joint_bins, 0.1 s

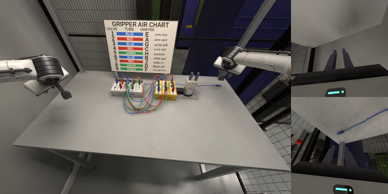R joints 98 41 -122 57 62 -56 -98, 700 -533 968, 47 -53 -70, 75 66 0, 40. L joints 112 55 -123 109 51 -92 -61, 535 451 1023, 39 66 -64, -88 48 -4, 25. Torso joints 390. Camera 150 -2 1358, 68 -2 -73, -3 -100 0

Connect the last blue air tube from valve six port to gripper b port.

120 125 129 118 128 134 127 79 120 129 127 127 120 130 129 49 127
